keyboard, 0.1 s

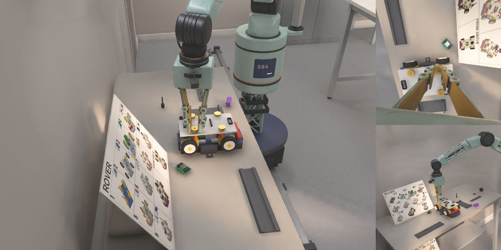R 6 676 950, -1 100 0, -99 -1 15, 23. Base. Camera 798, -2 58 81, 100 3 0

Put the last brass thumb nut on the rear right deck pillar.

> e9 x12
